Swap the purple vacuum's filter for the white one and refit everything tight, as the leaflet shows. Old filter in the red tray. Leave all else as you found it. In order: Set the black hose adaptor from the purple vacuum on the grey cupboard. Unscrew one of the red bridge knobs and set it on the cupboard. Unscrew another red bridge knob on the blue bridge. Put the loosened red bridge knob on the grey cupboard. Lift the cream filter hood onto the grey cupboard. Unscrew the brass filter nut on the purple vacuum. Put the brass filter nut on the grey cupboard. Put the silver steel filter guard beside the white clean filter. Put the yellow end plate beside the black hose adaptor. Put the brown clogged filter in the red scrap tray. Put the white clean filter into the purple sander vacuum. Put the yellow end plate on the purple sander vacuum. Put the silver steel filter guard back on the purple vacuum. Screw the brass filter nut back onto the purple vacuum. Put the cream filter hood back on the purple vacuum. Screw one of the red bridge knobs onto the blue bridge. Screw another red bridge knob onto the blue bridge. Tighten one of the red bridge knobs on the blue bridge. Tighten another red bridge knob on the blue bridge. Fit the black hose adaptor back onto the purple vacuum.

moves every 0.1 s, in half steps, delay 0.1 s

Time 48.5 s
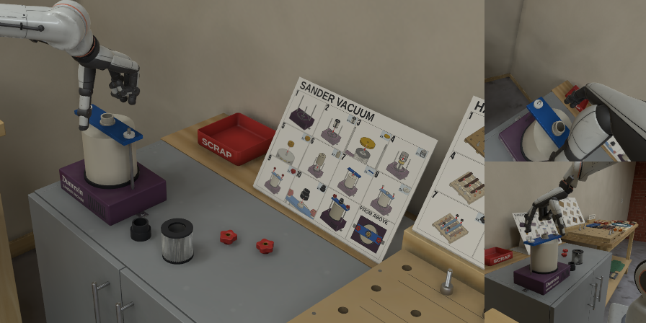C531 R425715668500600500551500586136t522485676i534647677m509648678r486557594l470555584e317639602

R498540500t499506501i500495501m500497500
R498528500t499509501i500493501m500495500
R500516500i500494500m500495500
R500506500t500505500i500496500m500494500
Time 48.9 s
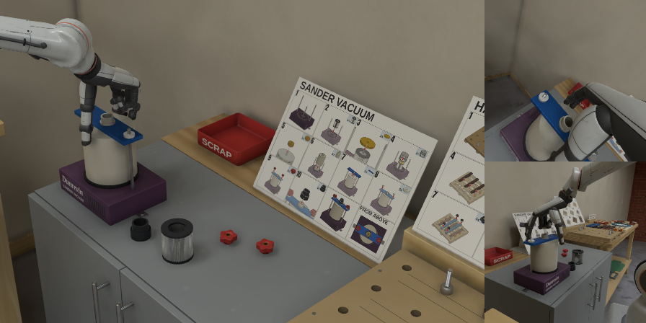C531 R425725668499600500551500586131t521491677i534642678m509645678r486557594l470555584e318639602

Rt500504500i500496500m500495500
Rt500505500i500495500m500495500
Rt500500501i500499500m500495500
Rt500499500i500501500m500495500
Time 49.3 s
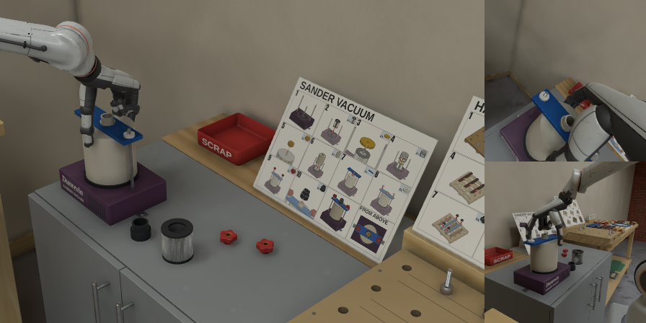C531 R425726668500600500551500586120t521496676i534637678m509638678r486557594l470555584e319639602

Rt500506501i499497501m500498501
Rt501518501i499492501m500494500r500501497l500501498
R498498498t501527501i499487501m500489500r500500496l501500496
Rt501529501i499486501m500487500r500500496l501501496
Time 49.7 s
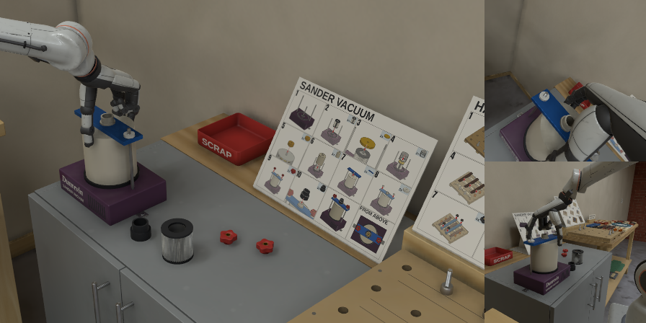C531 R425725668500600500551500586117t521498677i534636678m509637678r486557592l470556583e319639602

Rt501527501r500500496l501501496
Rr500500496l501501497
Rr500501496l500501497
Rr500501496l500501497
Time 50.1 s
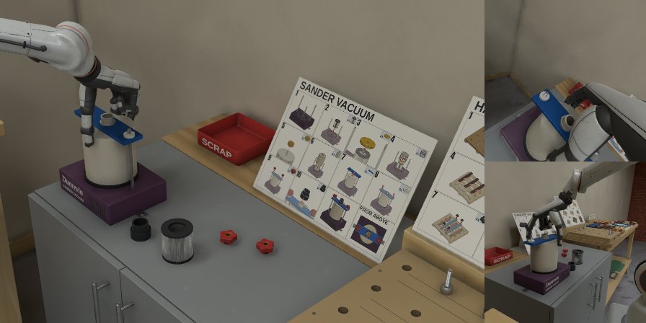C531 R425726668500600500551500586116t521499677i534636678m509636678r486557587l470557578e318639602

R500496500
Rr499501496l500501497
hold
hold
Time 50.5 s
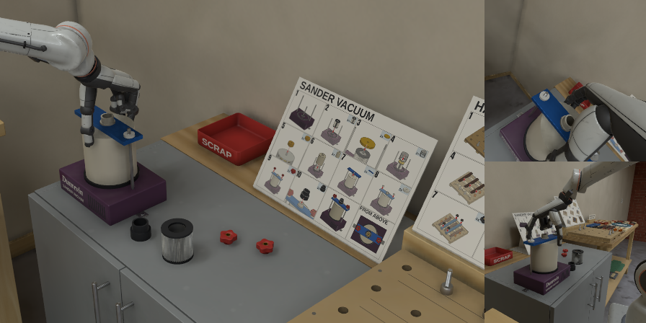C531 R425725668500600500551500586116t522499677i534636678m509636678r486558582l470558574e319639602

R500492500t500527501r500502498l500501498
R500478500e500482500
R500462500e500464500
R500456500e500456500
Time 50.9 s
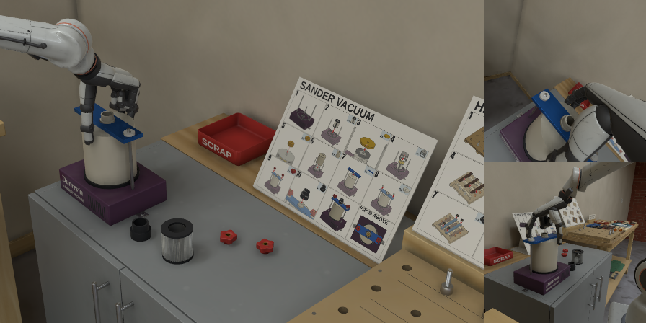C531 R425721668500600500551500586116t521499677i534636678m509636678r486560580l469560572e319635602

R498462500e500466500
R498476500e500482500
hold
hold
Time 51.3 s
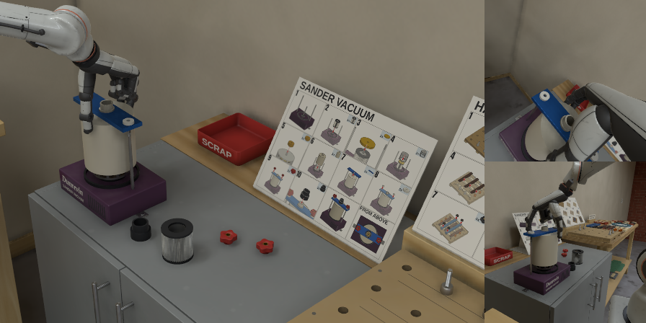C531 R425717669500600500551500586116t521499677i534636678m509636678r486560580l469560572e319631602

hold
hold
R500476498
R500454498
R500426500
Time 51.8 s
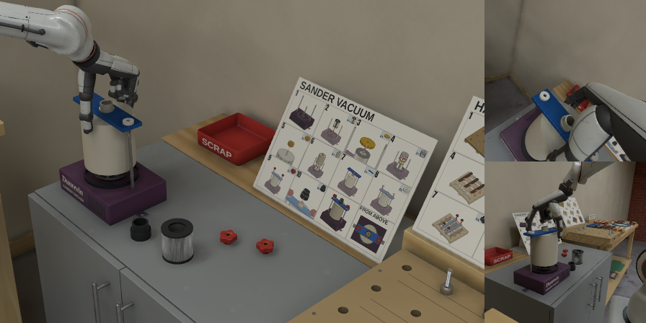C531 R425714668500600500551500586116t521499677i534636678m509636678r486560580l469560572e318631602

R498408500
R500390500
R502386498
R512388498
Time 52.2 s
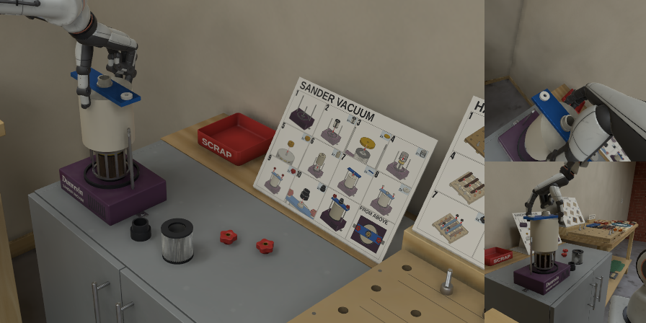C531 R425695668500600500551500586116t521499677i534636678m509636678r486560580l469560572e316631601

R529394496
R558416489
R585448485
R601488481
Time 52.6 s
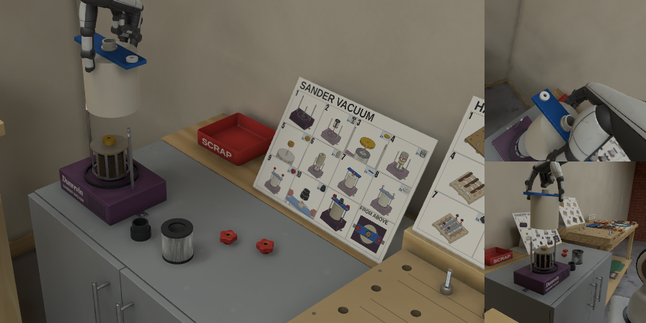C531 R431676667500600500551500586116t521499677i534636678m509636678r486560580l469560572e323631604

R605516482
R597540483
R591556482
R579570484
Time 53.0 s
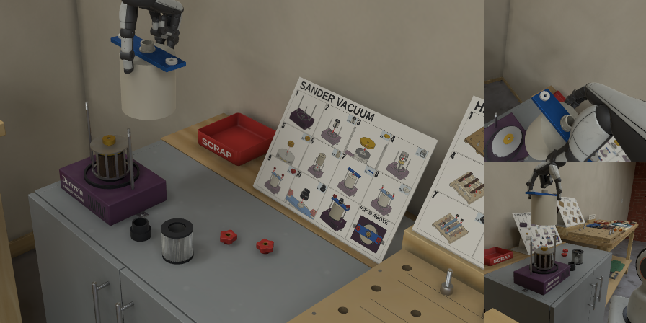C531 R453679664499600500551501586116t521499677i534636678m509636678r486560580l469560572e343633609

R573580485
R562586488
R554592489
R543598492
